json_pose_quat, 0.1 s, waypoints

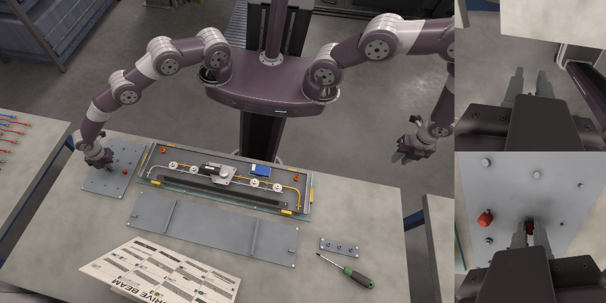R 377 -601 17, 0 0 -100, 38 -93 0, 14. L 164 530 162, -1 0 -100, -5 -100 0, 24. Base. Camera 744 38 1015, -48 -14 -87, -23 97 -2
{"right": {"position": [0.377, -0.601, 0.017], "rotation": [0.000, -0.981, -0.193, 0.002], "gripper": 0.014}, "left": {"position": [0.164, 0.530, 0.162], "rotation": [0.001, 1.000, -0.027, -0.003], "gripper": 0.024}, "base": [0.000, 0.000, 0.000]}

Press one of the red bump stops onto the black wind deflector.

{"right": {"position": [0.379, -0.600, 0.043], "rotation": [0.001, -0.981, -0.193, 0.001], "gripper": 0.000}, "left": {"rotation": [0.001, 1.000, -0.031, -0.002]}, "base": [0.000, 0.001, 0.000]}
